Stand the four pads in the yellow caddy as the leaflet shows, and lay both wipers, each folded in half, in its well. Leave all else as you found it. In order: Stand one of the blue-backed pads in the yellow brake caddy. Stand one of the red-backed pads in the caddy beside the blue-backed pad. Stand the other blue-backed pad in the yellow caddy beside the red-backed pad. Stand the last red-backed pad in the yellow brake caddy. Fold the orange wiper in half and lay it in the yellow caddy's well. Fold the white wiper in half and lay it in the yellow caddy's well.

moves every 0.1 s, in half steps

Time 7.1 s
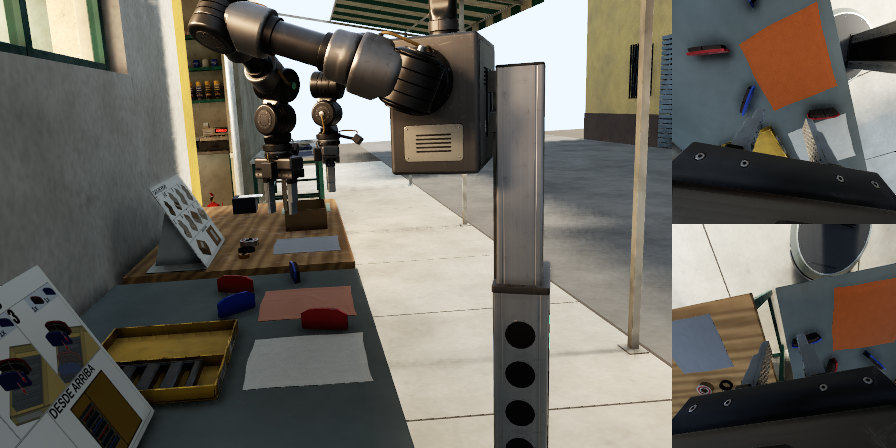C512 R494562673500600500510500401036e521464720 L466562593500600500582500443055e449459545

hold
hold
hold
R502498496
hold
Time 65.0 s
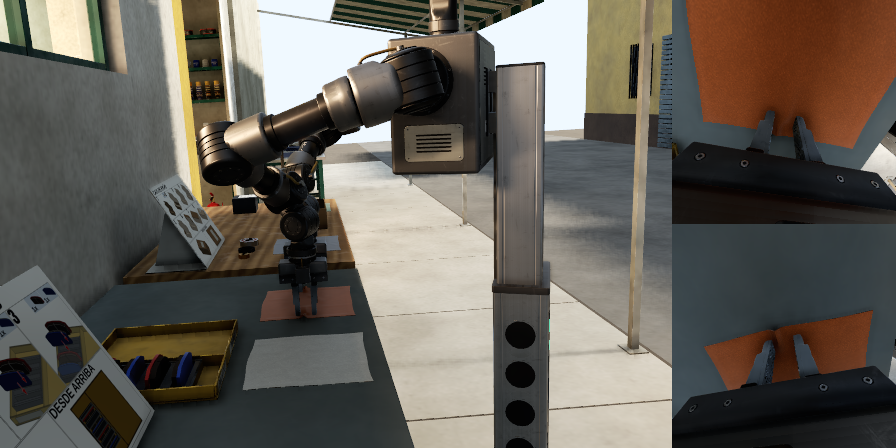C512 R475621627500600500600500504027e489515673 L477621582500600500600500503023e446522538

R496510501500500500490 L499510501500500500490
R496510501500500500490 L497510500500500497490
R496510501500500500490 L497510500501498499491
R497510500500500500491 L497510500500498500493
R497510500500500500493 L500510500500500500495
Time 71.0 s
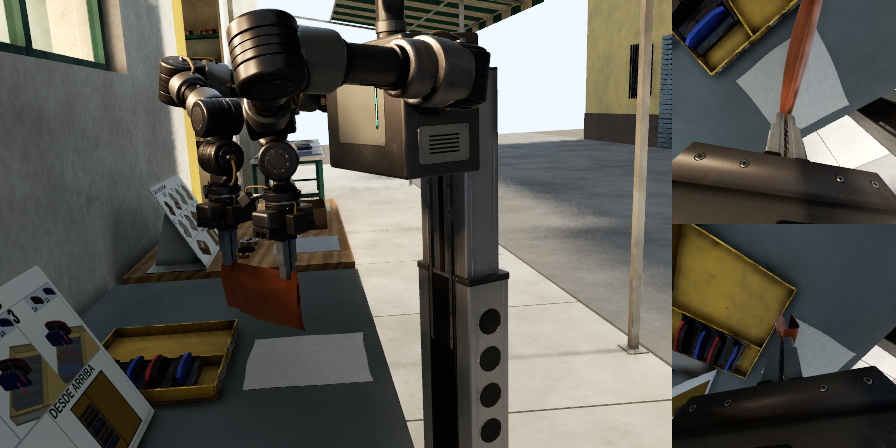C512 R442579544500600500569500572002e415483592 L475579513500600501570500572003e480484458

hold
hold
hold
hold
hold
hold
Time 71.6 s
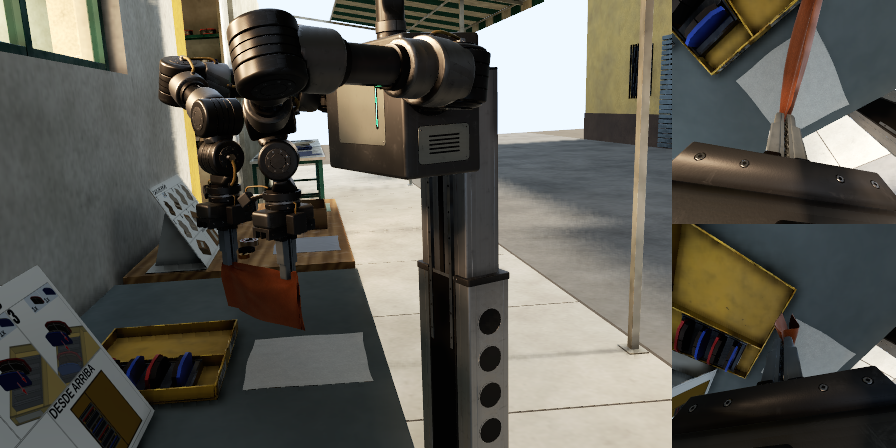C512 R443579544500600500569500572002e415483592 L475579513500600500570500572003e480484458

hold
hold
hold
hold
hold
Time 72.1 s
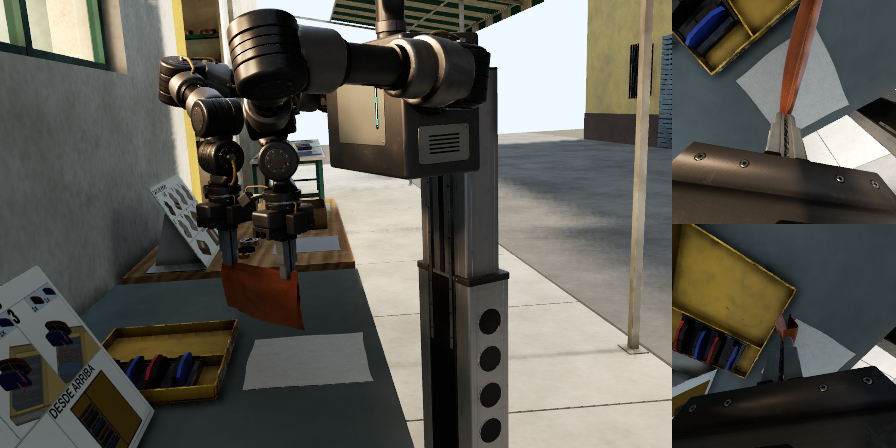C512 R443579544500600500569500572002e415483592 L475579513500600500570500572003e480484458

hold
hold
hold
hold
hold
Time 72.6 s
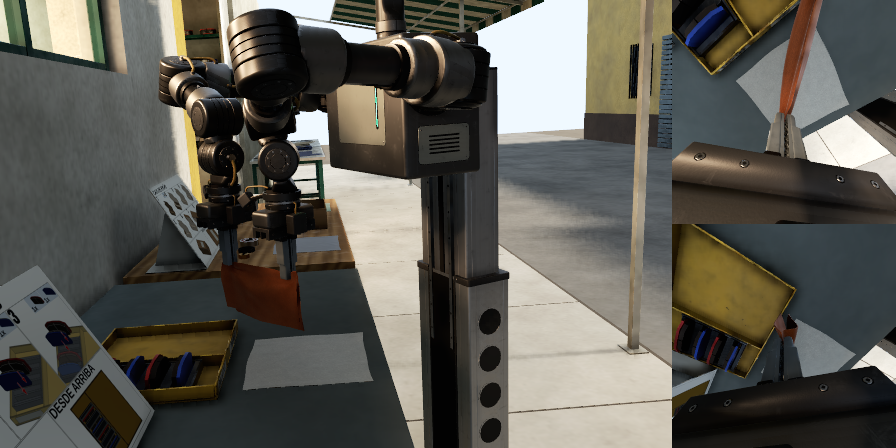C512 R443579544500600500569500572002e415483592 L475579513500600500570500572003e480484458

hold
hold
hold
hold
hold
hold
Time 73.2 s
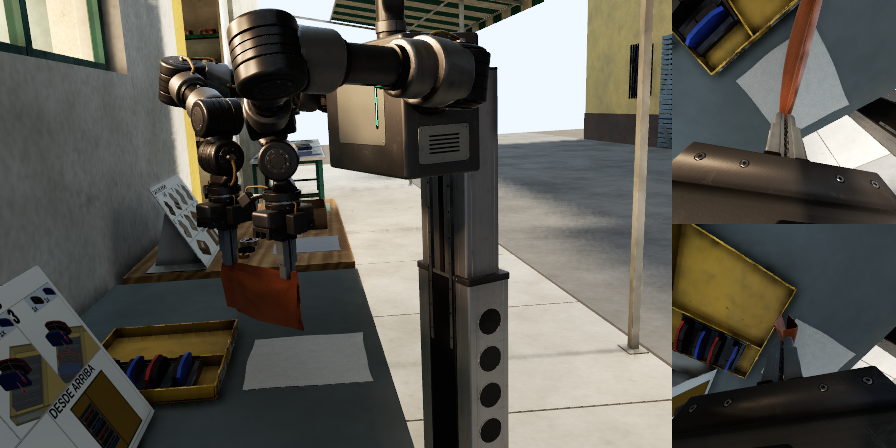C512 R443579544500600500569500572002e415483592 L475579513500600500570500572003e480484458

hold
hold
hold
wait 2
R482500492499492501500 L489500502501492499500
R459502483496484504500 L476502504504482496500
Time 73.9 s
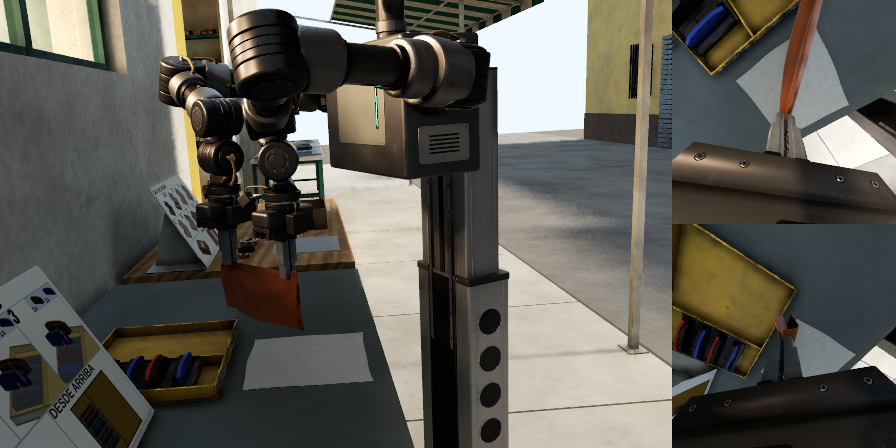C512 R441579544499600500568501574002e415483592 L474579513500600501568499573003e480484458

R436504473493476504500 L462504503506474495500
R423504465491468505500 L452506504507468493500
R418504462491466505500 L447506505509466495500
R419504461490464507500 L447504508510464496500
R421504459490464507500e500500500 L446504510510464496500
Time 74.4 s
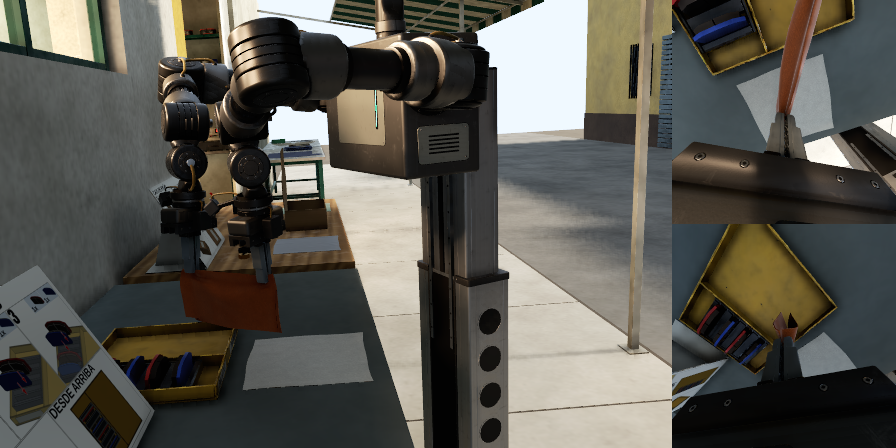C512 R423580535496600492545509589002e414484594 L463580515504600508545491589003e480487457

R422504458489464505500e503496494 L445504508510464496500
R424504457489464505500e502504496 L442506511510466496500
R424506457487464504500e503508492 L440506512511464498500
R426506457489464502500e505514487 L437506512510464499500
R428504455489464502500e509516478 L436504511510464499500
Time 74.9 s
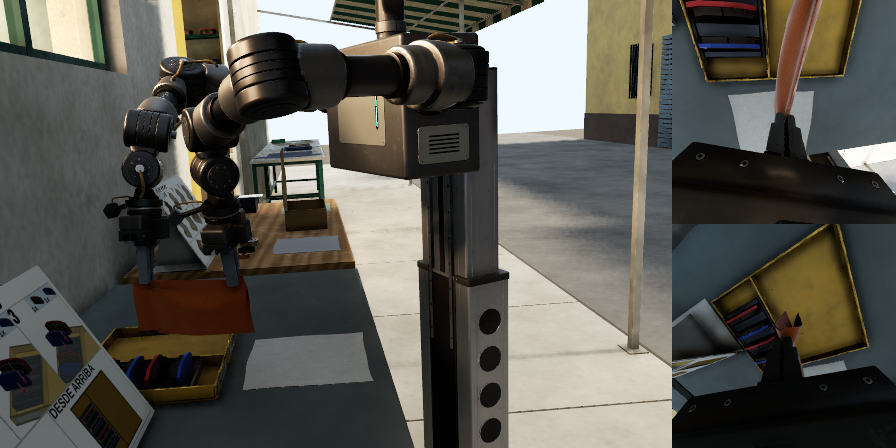C512 R403581524497598481515519597002e415485592 L447581517503598519515481597003e479491458

R435504457489466502500 L437504512511466500500
R438504460490470501500 L440504509510468502500
R444504470493478501500 L445504503507478502500
R452502482496490501500 L453502497
R471500492 L472502496
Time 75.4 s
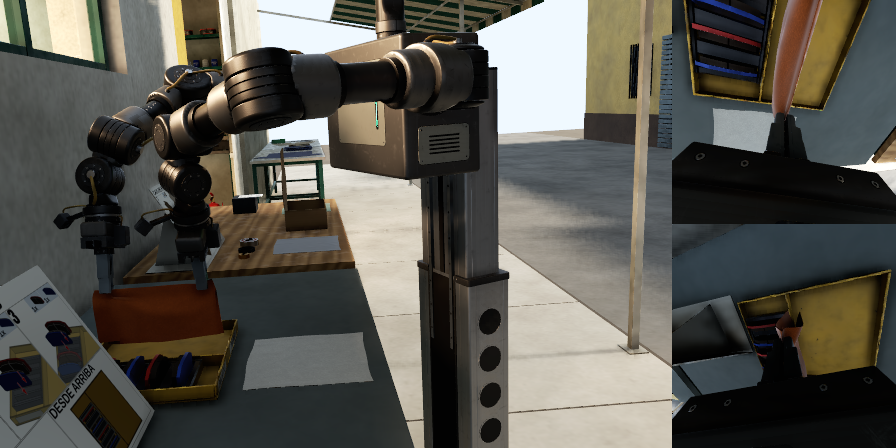C512 R387582516502597475493526596002e419491583 L432582519498597526493474596003e477495462

L490500498499498501500
R500500500
hold
hold
hold
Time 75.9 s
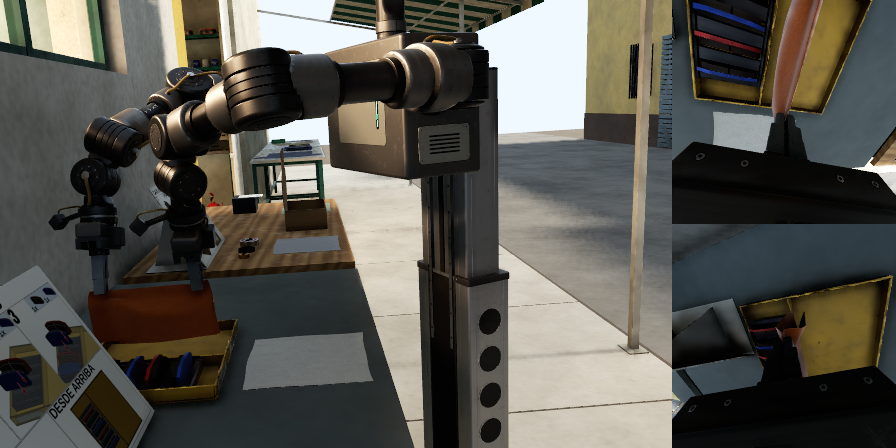C512 R386583515502597474493526596002e420492582 L431582518498597526492474596003e476495463

hold
hold
hold
hold
hold
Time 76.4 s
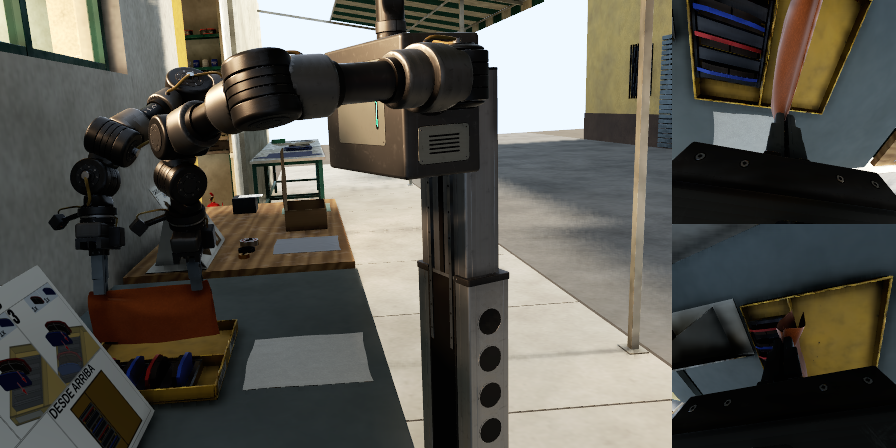C512 R386583515502597474493526596002e420492582 L431582518498597525493474596003e476495463

hold
hold
hold
hold
hold
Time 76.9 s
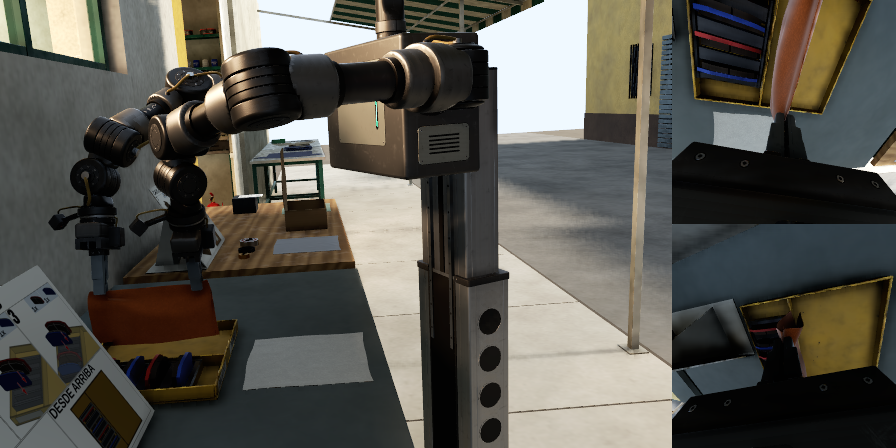C512 R386583515502597474493526596002e420492582 L431582518498597525493474596003e476495463

hold
hold
hold
hold
hold
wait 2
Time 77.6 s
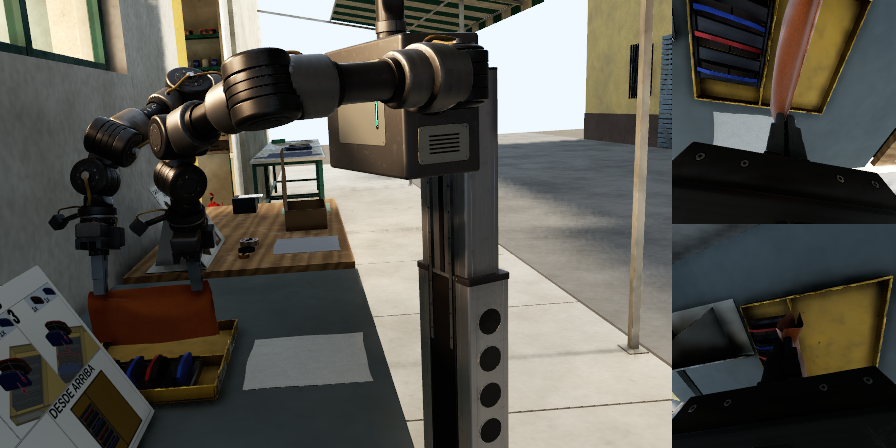C512 R386583515502597474493526596002e420492582 L431582518498597525493474596003e476495463

R498520507 L501522507501502499500
R500542514 L500542514
R496558523 L499558520500502500500
R496558528500502500500 L495560524500502500500
R496554539 L499556537500502500500
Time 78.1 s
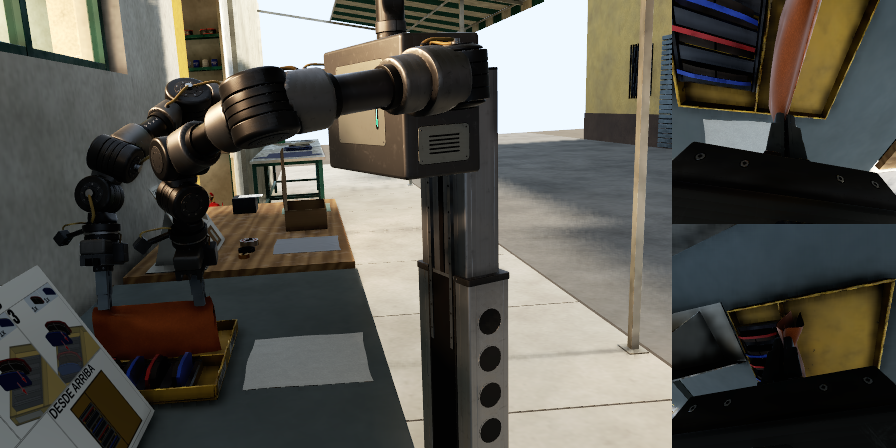C512 R386593519502597474494526596002e419498585 L431593522499597526494474596003e474502466

R499544548 L499544548
R497536558 L498536557
R497534561 L497532561
R497534558 L497534558
R497538552 L497538552
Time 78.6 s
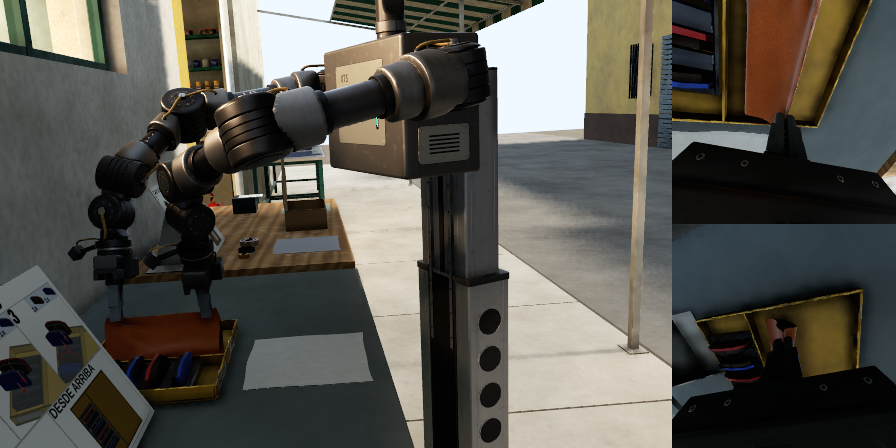C512 R385603533501597474494526596002e413503597 L430603536499597526494474596003e470510478

R497540547 L499540545
R497542541 L499540542
R499540537 L499542537
R499542534 L499544534
R498540530 L498540530
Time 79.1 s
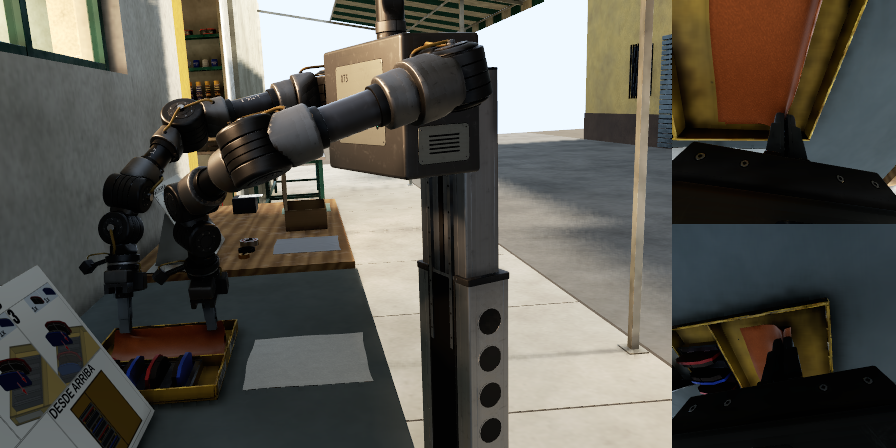C512 R384613544502597474494526596002e411509604 L429614546499597526494474596003e468519489

R498538524 L498536524
R498522516 L500520511
L503508506
L500500500
hold
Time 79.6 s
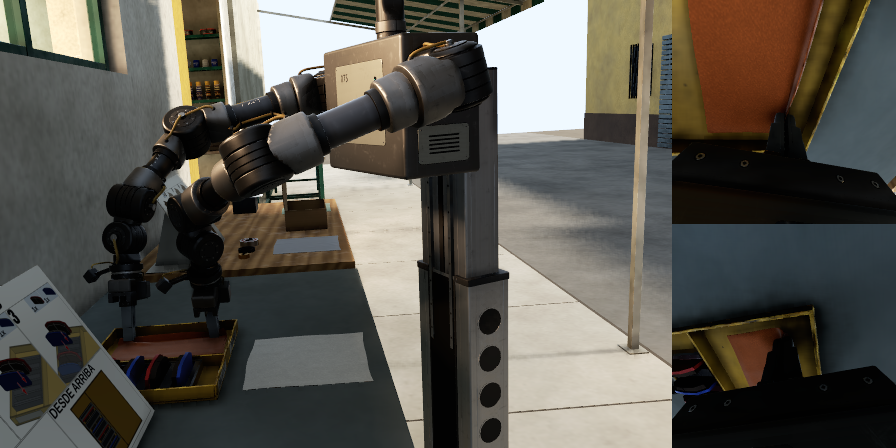C512 R384619547502597474494526596002e411512606 L429619550499597526494474596003e468522493

L500500500
hold
L500500500500500500521
hold
hold
hold
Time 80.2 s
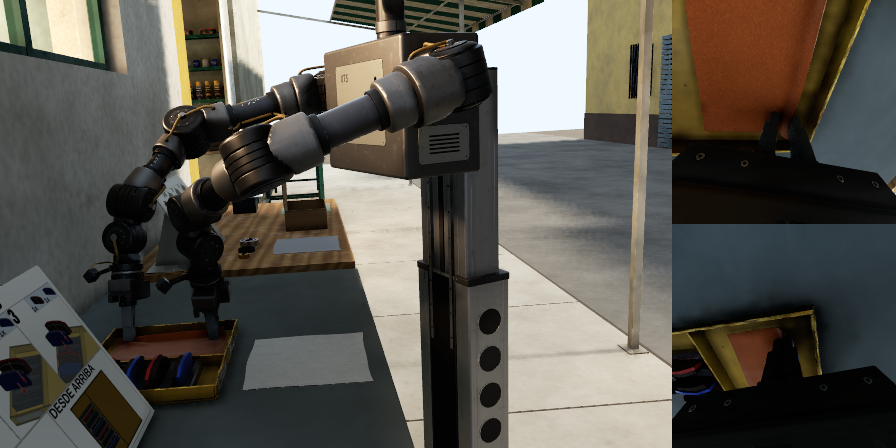C512 R384618547501597474494526596002e411512606 L429618550498596526494474596023e468522493

hold
hold
R500500500500500500522 L500488500
L500464500e493470490
R500486500 L503436494500502500512
R501462499 L512414489
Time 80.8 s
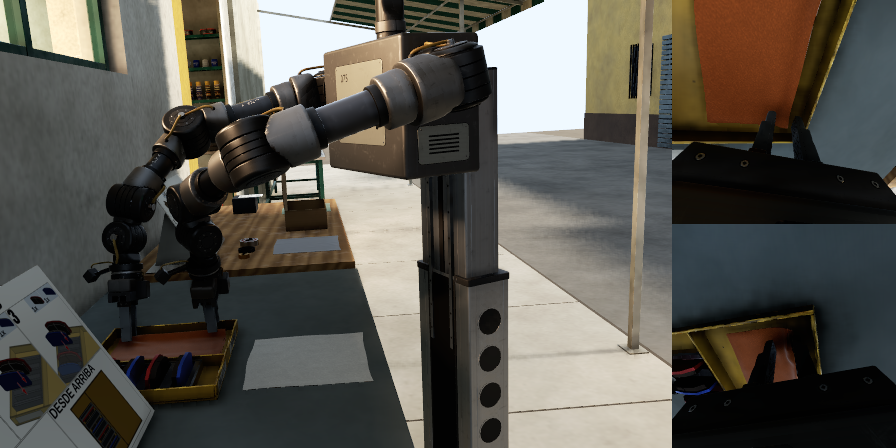C512 R384618547502597474494526596024e411512607 L429612549498597526495474596024e467517490

R507434499500502500512 L522422482499510501500
R517414498 L528450474494524505500
R530420499500510497500 L534480466493534507500
R547452497504522493500 L538496462494536508500
R564480498507534490500 L542502457494538508500
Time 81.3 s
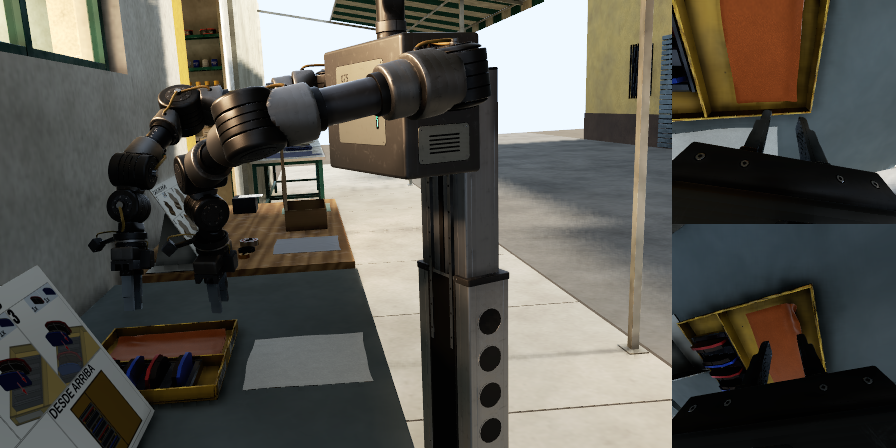C512 R390601547501597475502525597036e408499613 L436601542498597522516478596036e468507480

R577496494507538490500 L545504455493538507500
R579502494506538492500 L545504455494538505500
R581506495506536492500 L545504455494538505500
R581504495507538490500 L545502455493538507500
R581504495507538493500 L545504455491538505500
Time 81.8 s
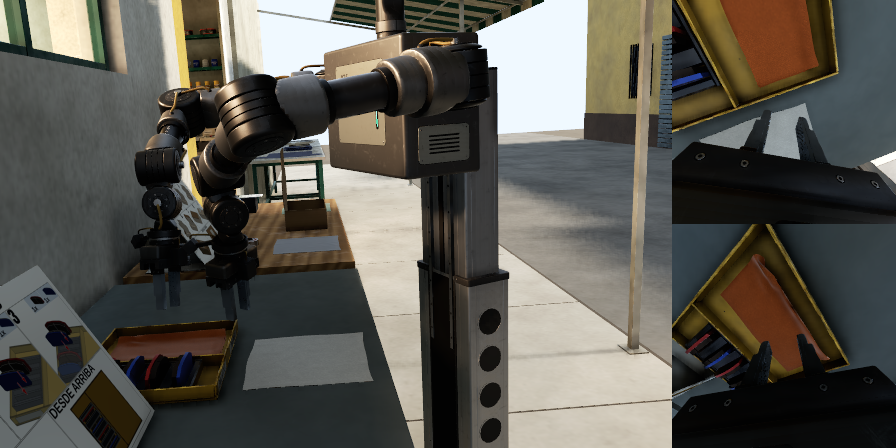C512 R410601545501598480536518592036e408501612 L448601531499599517549486586036e472504471

R582504494507538493500 L544504453493538504500
R582504494507538493500 L544504453493538504500e514482474
R581504495507538493500 L545502455493538504500
R581504495506538495500 L544502456494538503500
R581504495507538496500e515514458 L544504456494538503500
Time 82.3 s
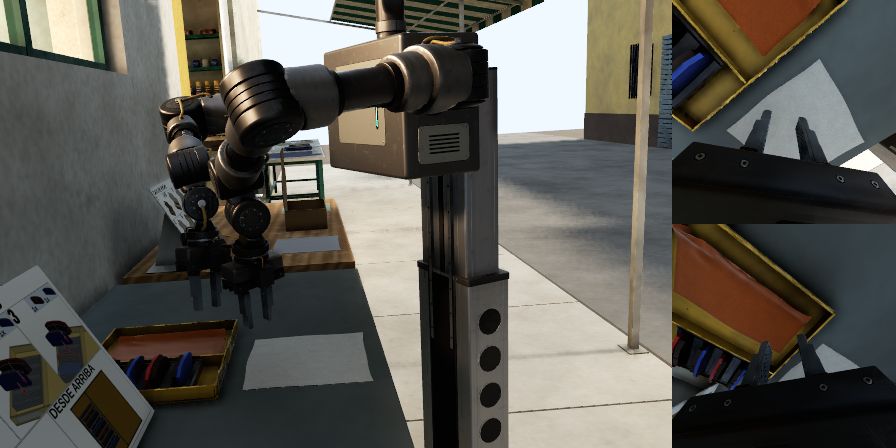C512 R430602544500599486565510575036e411506605 L459602519499599511575493565036e476500463

R581504493507538496500e518514452 L544504456494538503500
R582504494507538496500e523518448 L545504455494538503500
R581504495507538496500e524518450 L545504455494538503500
R581504495507538496500e527516447 L545502455493538501500
R581504495507538496500e531514443 L545502455493538501500e528506468
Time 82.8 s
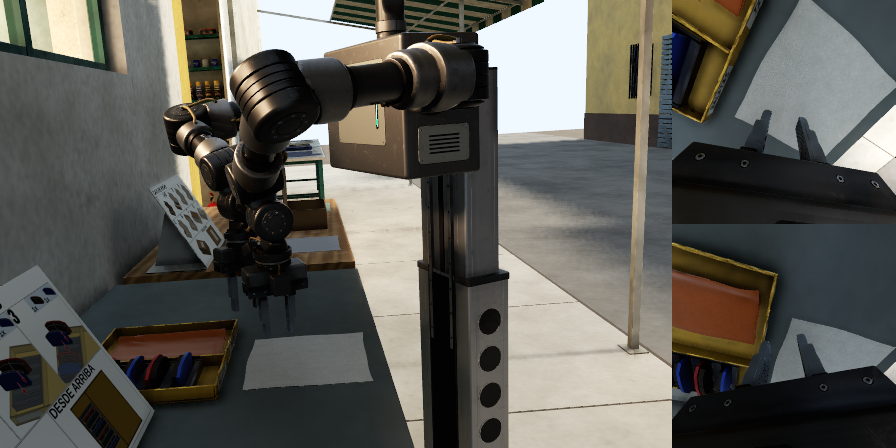C512 R451603543500600492587504549036e416510592 L471603507500600506593498536036e482497455

R581502495506538497500e536500436 L544502456493538501500e534516463
R581502495507540499500e540490429 L544504456493538501500
R581502493507538499500e545486428 L538504462494532500500
R579504494507538499500e549496432 L531504468496526498500
R569504498504534499500e543504446 L519502479497516500500e522508482
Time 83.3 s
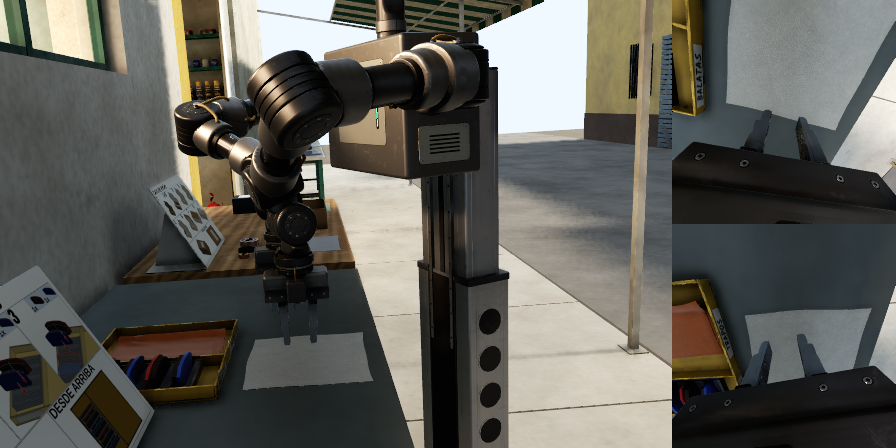C512 R472604541499600498598501518036e427509575 L481604497500600501600500507036e489499447

R555504500504526499500 Le513510488
R533500500504516499500
R516500499501508499500 L499498501
hold
hold
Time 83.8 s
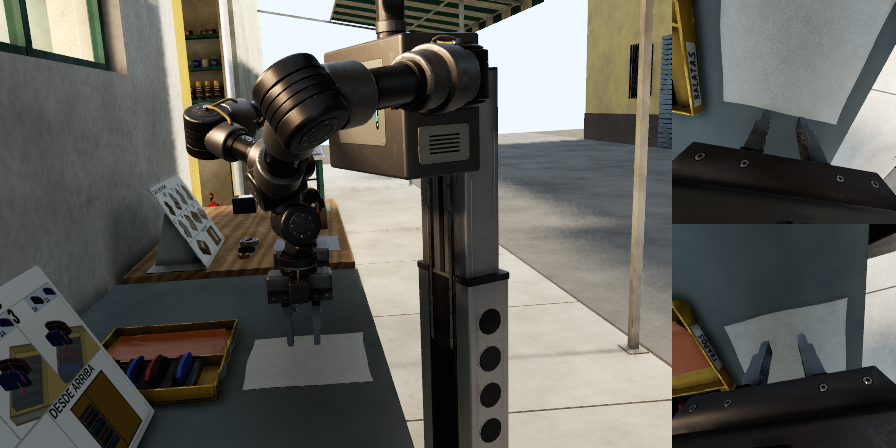C512 R480604541500600500600500504036e432511569 L482604496500600500600500504036e491500446

hold
R501522501 L500522503500502500500
R500544503 L500546503
R500560506500502500500 L501562504
R498560504 L498560504e507558507
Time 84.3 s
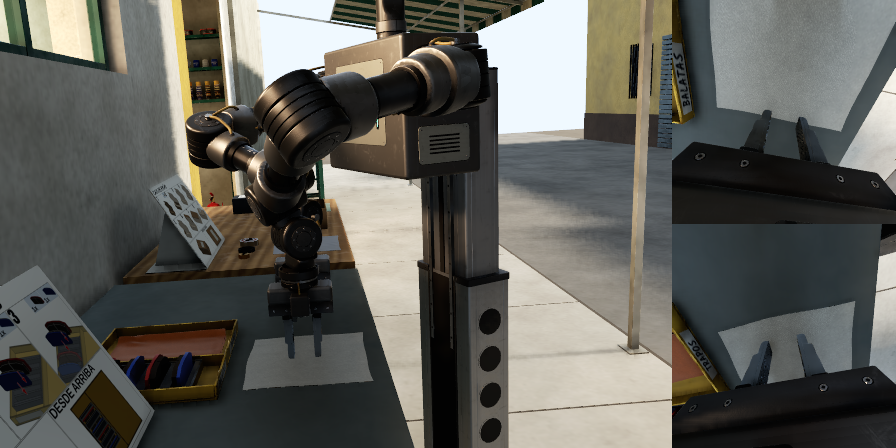C512 R480611541500600500600500504036e433517570 L482612496500600500600500503036e491507447

R501552504 L498552504e516560502
R500538503 L499538501500502500500e514544500
R501528501 L500528500e510530502
R500524500 L501526501
R500516500 L501516501
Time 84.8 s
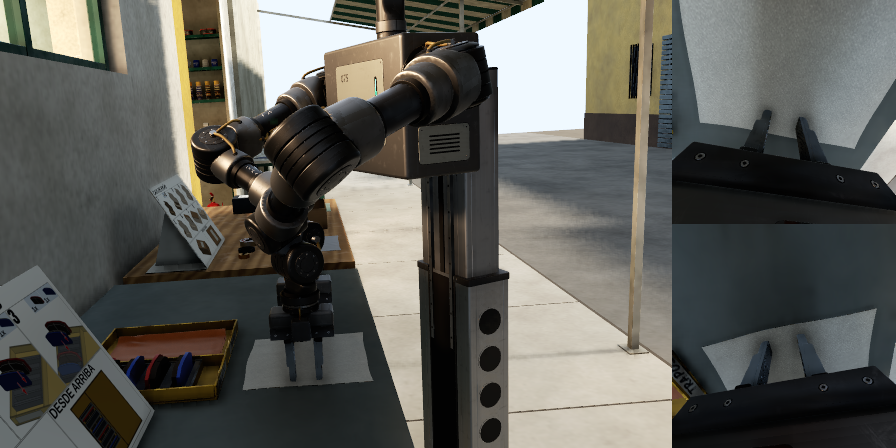C512 R480621542500600500600500503036e435524572 L481621497500600500600500502036e493517447

hold
hold
R500508500500500500490 L500510500500500500490
R500508500500500500490 L500512500500500500490
R500510500500500500490 L500512500500500500490
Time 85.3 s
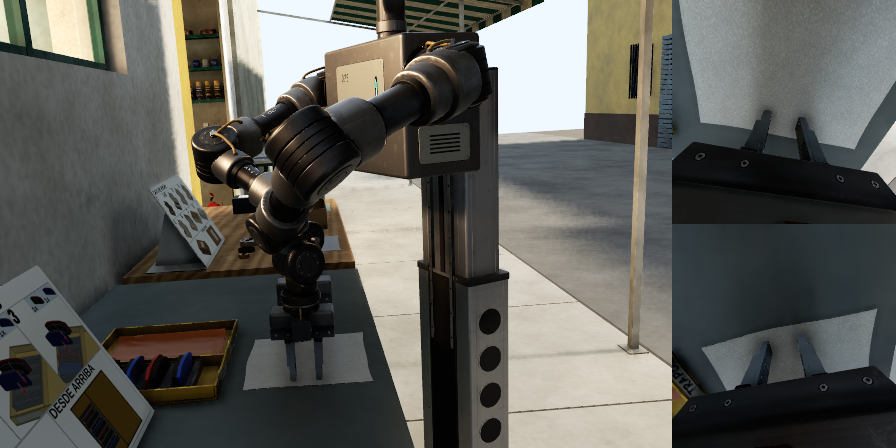C512 R480621542500600500600500503035e435524572 L482621497500600499600500502029e493517448

R500510500500500500490 L500512500500500500490
R497510500500500500490 L497512500501500499490
R497510500500500500490 L497512500501498499490
R496510498500500500490 L499512499500498500491
R497510500500500500491 L500512500500500500491
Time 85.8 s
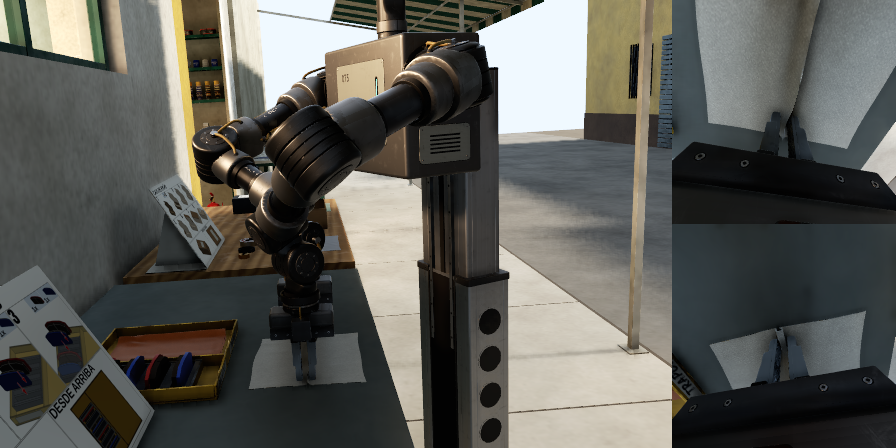C512 R480621542500600500600500503011e435524572 L481621497500600499600500503011e493517448

R497510500500500500495 L501512499500500500494
R497510500500500500495 L500512500501500499495
L499512499
hold
hold
R497494500 L499496499
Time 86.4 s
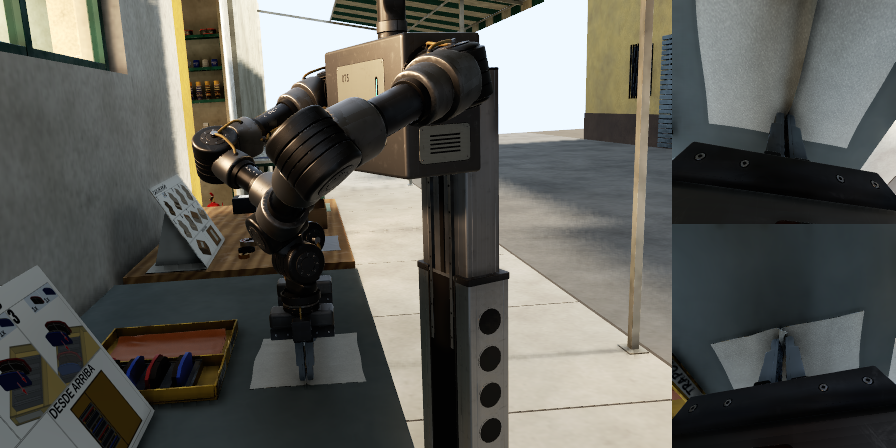C512 R480621542500600500600500503007e435524572 L482621497500600500600500502002e493517448

R497474500 L499476499
R499450499 L499452499
R500434500 L500434500
R503424503e490438487 L501422501
R501416501e492428486 L501416501
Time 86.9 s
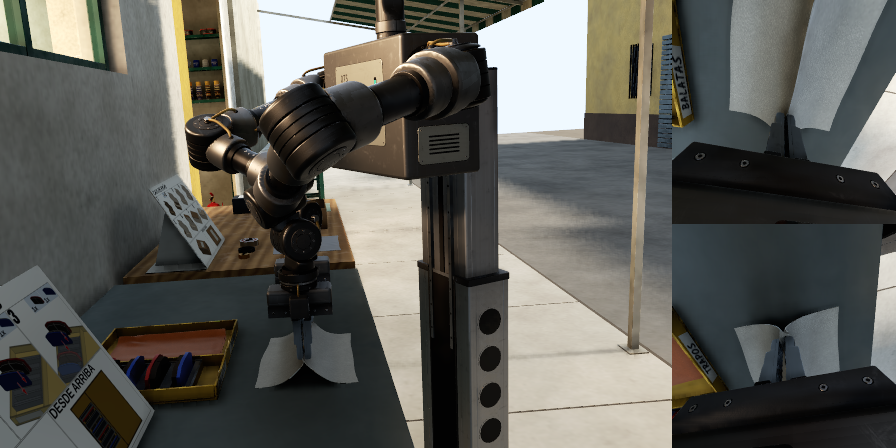C512 R480609542500600500600500503007e432515570 L481609497500600500600500502002e492508446

R500412500e498410480 L500412500
R500412500e496402484 L500412500
R500412500e497412491 L500412500
R501414501e497426500 L500414500e499454501
R500426500e501426499 L500426500e504430502
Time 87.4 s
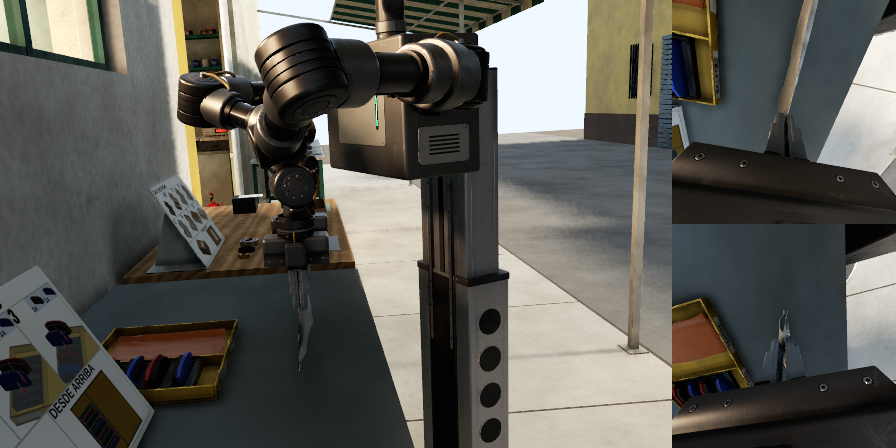C512 R480586542500600500600500503007e431493568 L481586497500600500600500503002e492490444

R500446500e509430497 L503448500
R500470500e509454497 L500470500
hold
hold
hold
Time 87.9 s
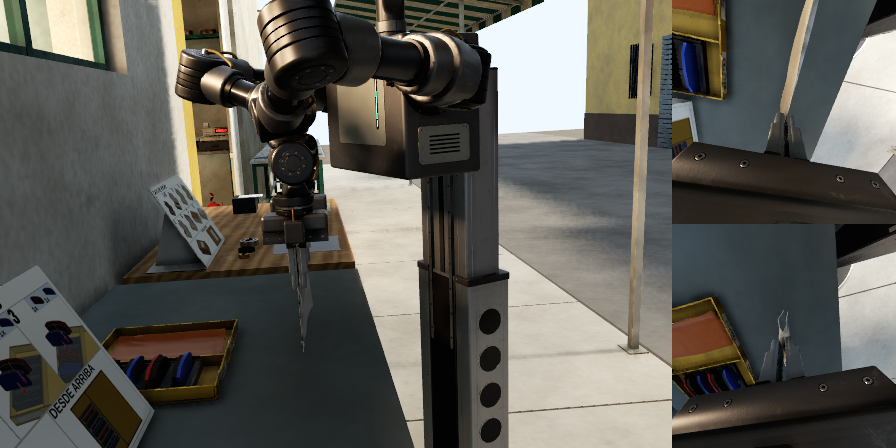C512 R480578542500600500600500503007e432483568 L481579497500600500600500502002e493482445

hold
hold
hold
L500500500
hold
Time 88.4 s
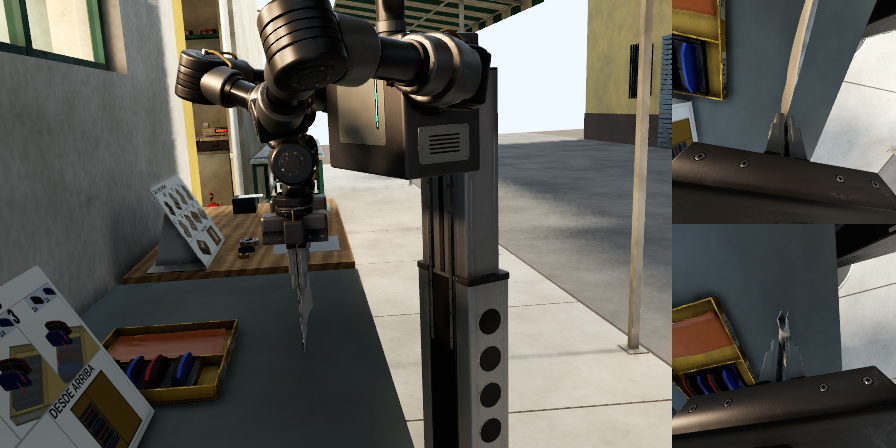C512 R480578542500600500600500503007e432483568 L481579497500600500600500502002e493482445

hold
hold
hold
hold
R479500501500492503500 L494500500499490499500
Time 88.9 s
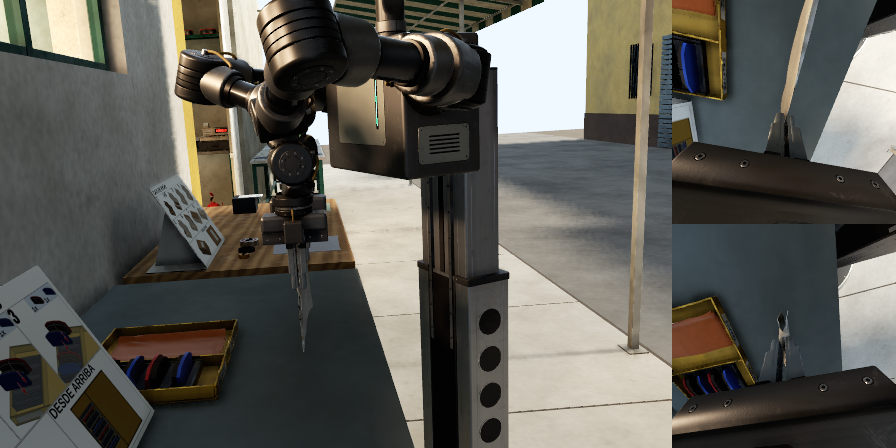C512 R480578542500600500600500503007e432483568 L481579497500600500600500502002e493482445

R455502499500482506500 L486500500500480497500
R434502497500472506500 L477502502502470496500
R421502495500466506500 L474502505500464494500
R411502493498462507500 L473502509502462493500
R413502492498460507500 L471502510502460493500
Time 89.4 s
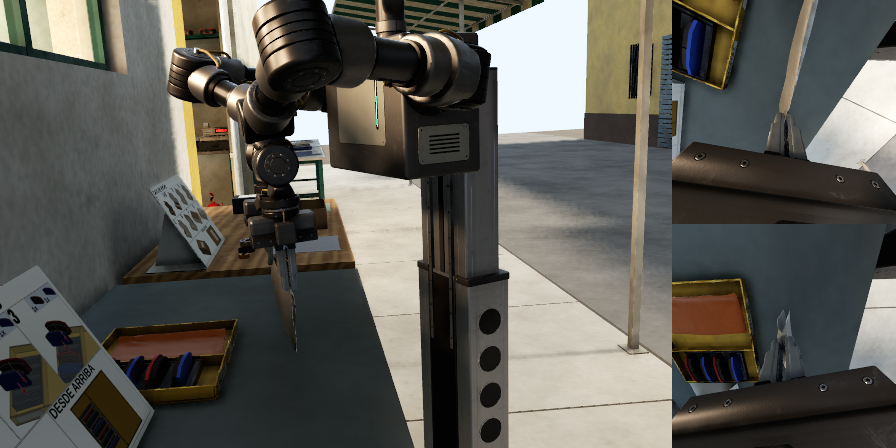C512 R463579541496600499596505528007e425481575 L476579498505600501596495528002e491482446

R414502487497460506500 L471502510503460494500
R416502486497460506500e475484540 L471502510502460496500
R414502485496460507500 L470502515502460496500
R416500483496460507500 L468502516503460494500
R419500481496460507500 L468502519504462496500
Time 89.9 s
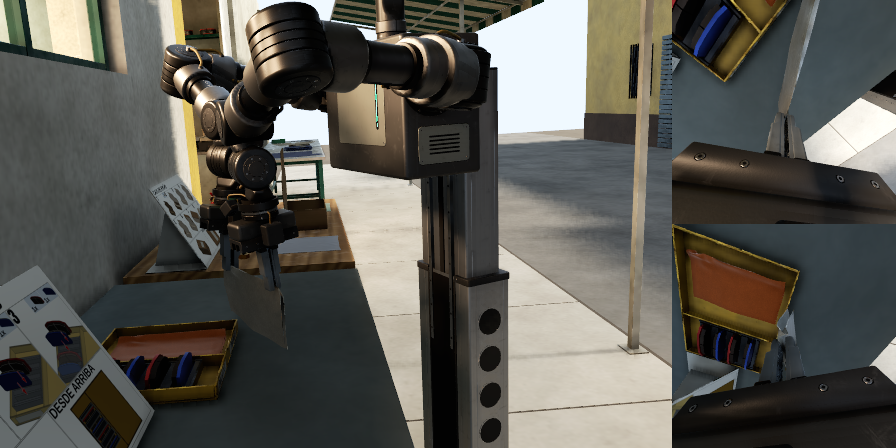C512 R442580537492599494580510559006e419479585 L469580501508599506580490560002e488484449

R419502478496460507500 L467502520504460496500
R420502476494460505500 L464502520504460496500
R423502476496460504500 L463502521504460496500e487508512
R426502477496460504500 L462502524506462497500e487504515
R426502474494460505500 L461502526506462497500e487510515
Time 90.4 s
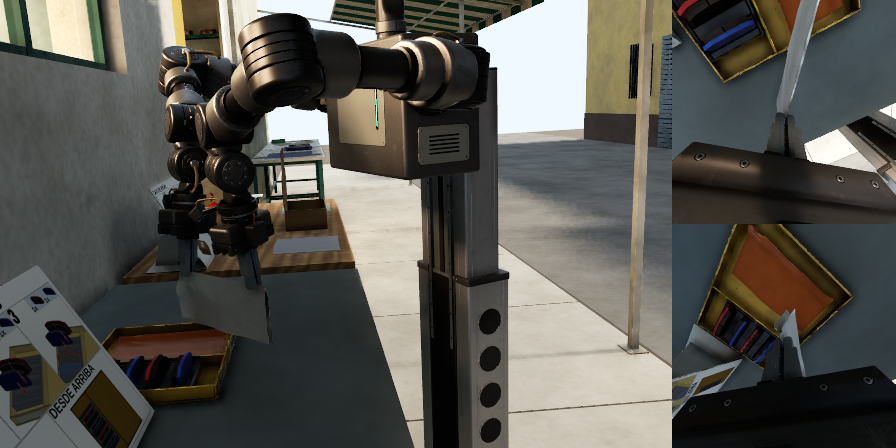C512 R421580531492599487554515583002e416479591 L459580507509599513554484583002e485486452

R427502472493460504500 L458502526506460497500
R432502471493460504500 L457504527506460497500
R430500470493460504500e502504496 L454502530506460497500
R436502470493460501500e505504490 L454502530507460499500
R436500467493460501500e505514487 L450502531506460500500
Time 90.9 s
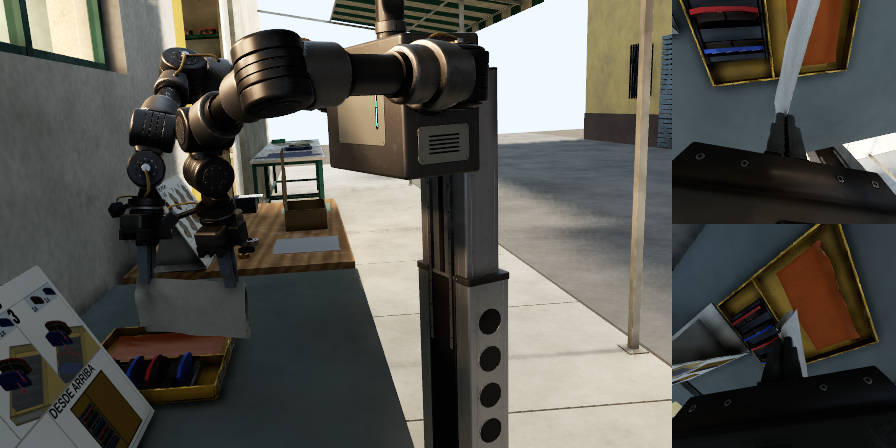C512 R404581524496598479521522595002e416480591 L447581514505598521521478595002e481491456

R437500468493460501500e503530486 L447502528506462500500
R436504473494466503500 L440504526506466500500
R434512480496472501500 L437510524506472500500
R446532493496484501500e508552479 L447532520503482500500
R464552506e502562493 L466554516
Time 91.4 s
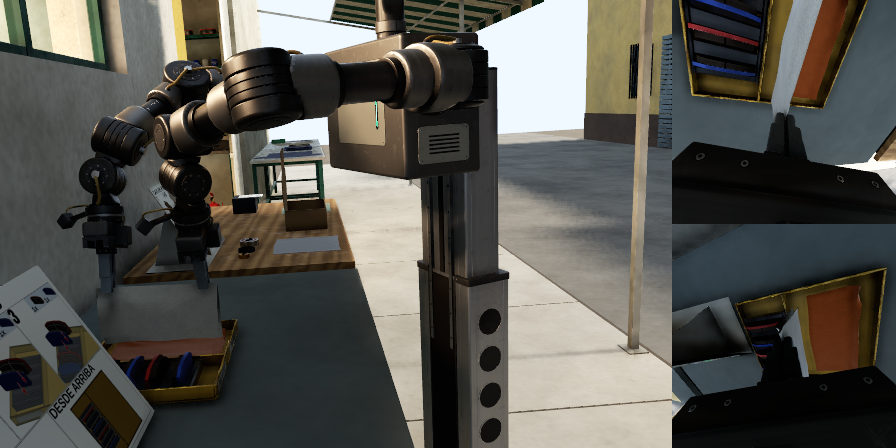C512 R388584517502597474495526596002e418490585 L433584520499597526494474596002e476496463

R482566522e495560510 L482566522
R492566532e488556522 L495568532
R494552547e479536542 L499554548
R497544561e473518553 L500544561
R497536566e473508559 L498538568
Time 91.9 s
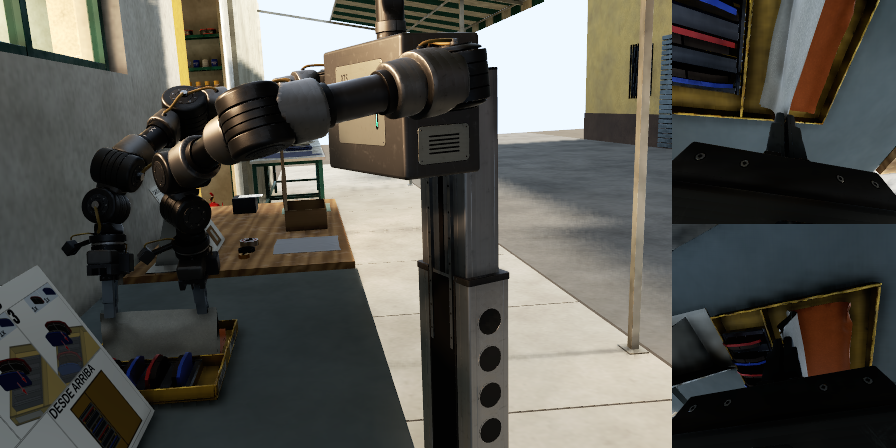C512 R385599527502596474495526596002e415501593 L430598530499597526493474596002e472506473

R495538565e477516554 L499542566
R497542558 L500544558
R497544549 L500546550
R499546542 L499548542
R497548538 L499550540
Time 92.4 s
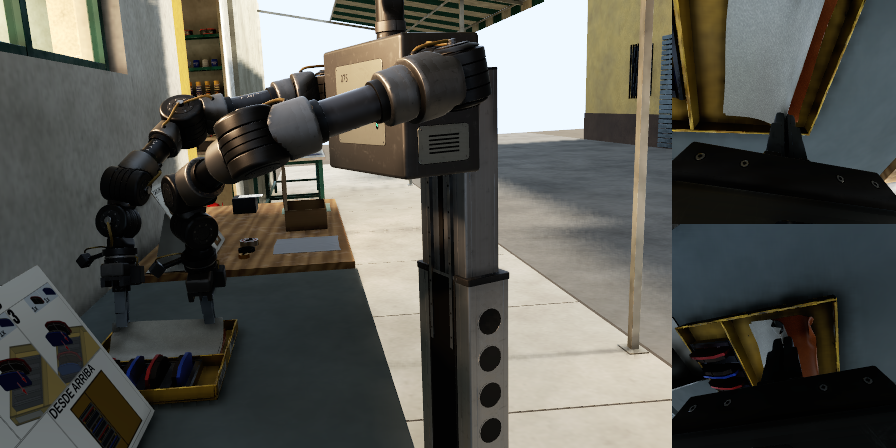C512 R384609541501596473495527596002e411507604 L429609544499597526493474596002e468515486

R498546532e499540520 L500546535
R498540530e501536521 L501540530
R499526517 L502526517
hold
R500500500
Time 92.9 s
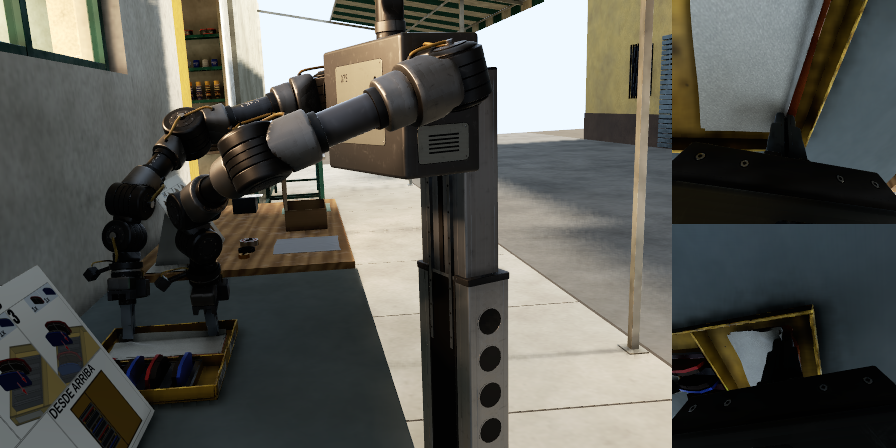C512 R384618547501596473495527596003e411513608 L429617550499597526494474596002e468521493

hold
hold
hold
R500500500500498500521 L501500501500500500522
hold
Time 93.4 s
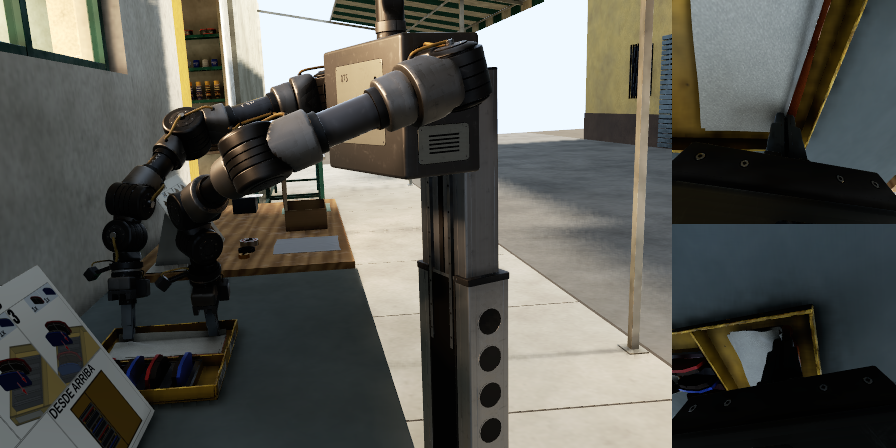C512 R384618547502596473495527596007e411513608 L429618550499597526494474596002e468521493

L500500500
hold
hold
L500500500
R500500500
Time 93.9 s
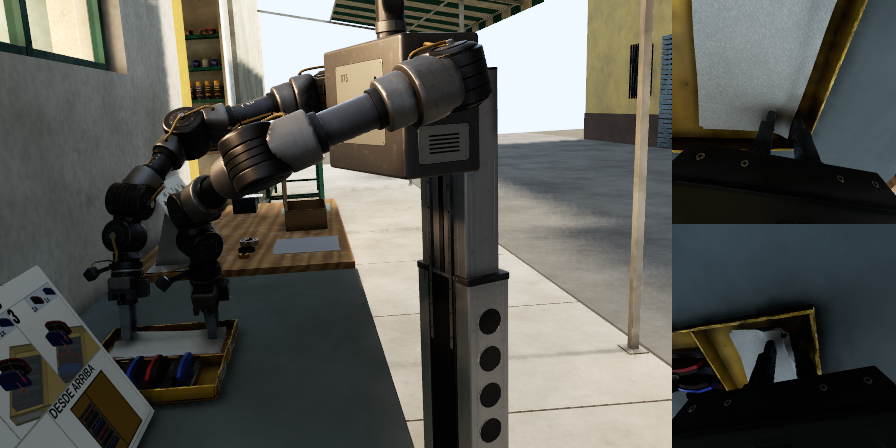C512 R384618547502596473494527596023e411513608 L429618550499597526494474596024e468521493

hold
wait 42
R500486500 L500486500
R500460500 L500460500
R498428504500500500540 L503428497500500500540
R500404511500500500540 L509404492500500500540
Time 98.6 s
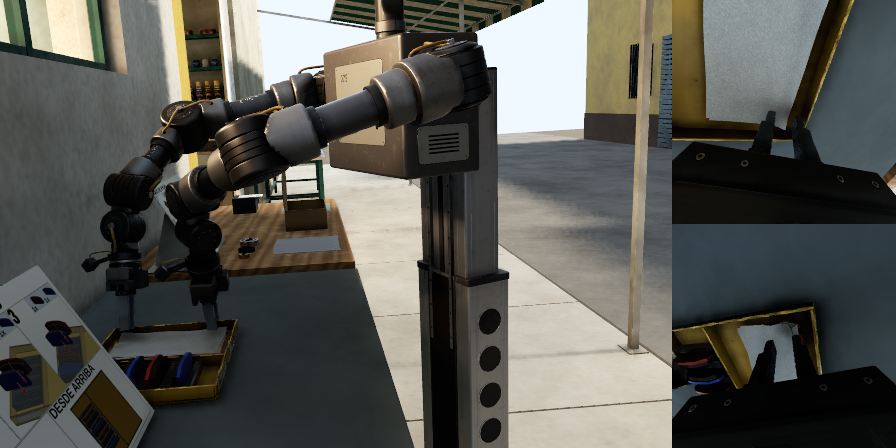C512 R384610547501596473494527596024e409507611 L429610549498597526494474596025e467516490

R499396531500500500540 L523396478500500500540
R497404555501500499540 L539404460500502500540
R492414576501500499540 L553414445e524438417
R490424583501500499527 L558424440500500497500
R491434578 L556434442
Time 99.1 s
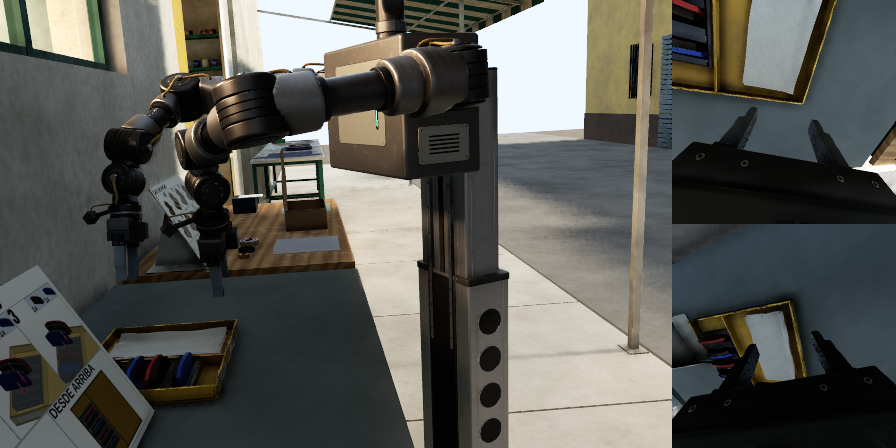C512 R382587562501597474494526596080e405490629 L439587539498597526494474596078e471501472

R495448562e502456564 L544448456
R497468538e503470538 L529470473
R498486518 L512486486
hold
L499500499
